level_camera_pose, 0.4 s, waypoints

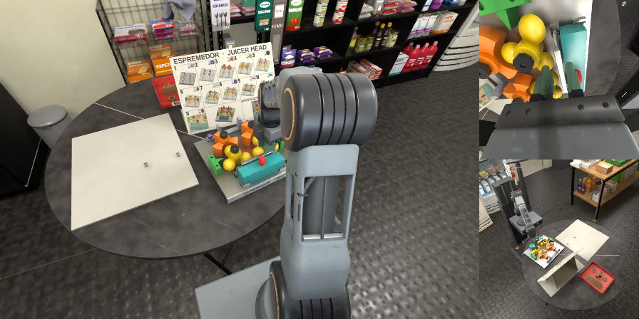R 89 539 536, 0 100 0, 48 0 -87, 24. Base. Head -20 49. Camera 665, 0 75 66, 100 0 0
R522635384500600500548500413024 B500500500 E500500

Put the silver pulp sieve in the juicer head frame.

R522632384500600500549500413022 E499500
